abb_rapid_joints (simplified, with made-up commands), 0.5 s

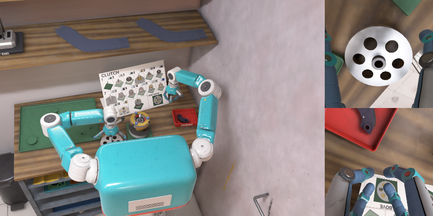R joints 106 47 -119 69 126 -66 -41, 576 -269 128, 0 1 -100, 34 94 1, 24, tips 0 -19 123, 19 0 123, 0 19 123, -19 0 123. L joints 75 44 -71 119 -98 90 -10, 361 124 84, -1 0 -100, -16 -99 0, 126, tips 0 79 120, 92 0 112, 0 -93 111, -93 0 112. Torso joints 411. Base. Camera -672 176 1555, 63 -20 -75, -21 -97 9
T_ROB_R: MoveAbsJ [106.1,46.8,-118.6,69.0,125.8,-65.7,-41.2], v10, fine, tool0;
T_ROB_R: g_MoveTo 24.5;
T_ROB_R: Set_thumb [0.0,-18.6,123.0];
T_ROB_R: Set_index [18.6,0.0,122.9];
T_ROB_R: Set_middle [0.0,19.2,123.3];
T_ROB_R: Set_ring [-18.8,0.0,123.0];
T_ROB_L: MoveAbsJ [75.0,44.4,-71.1,119.5,-97.5,89.8,-10.2], v10, fine, tool0;
T_ROB_L: g_MoveTo 126.1;
T_ROB_L: Set_thumb [0.0,78.8,119.6];
T_ROB_L: Set_index [92.2,0.0,112.0];
T_ROB_L: Set_middle [0.0,-93.0,111.3];
T_ROB_L: Set_ring [-92.5,0.0,111.8];
Set_torso [411.4];
Set_base [0.0,0.0,0.0];

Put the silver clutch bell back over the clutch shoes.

T_ROB_R: g_MoveTo 24.6;
T_ROB_R: Set_thumb [0.0,-18.5,122.9];
T_ROB_R: Set_index [17.9,0.0,122.9];
T_ROB_R: Set_middle [0.0,18.9,123.2];
T_ROB_R: Set_ring [-18.7,0.0,123.0];
T_ROB_L: MoveAbsJ [70.8,42.9,-74.8,117.7,-103.7,86.6,-11.1], v100, fine, tool0;
T_ROB_L: Set_thumb [0.0,74.7,120.9];
T_ROB_L: Set_index [97.7,0.0,106.2];
T_ROB_L: Set_middle [0.0,-97.8,106.1];
T_ROB_L: Set_ring [-97.7,0.0,106.2];
Set_base [-0.1,0.0,0.0];
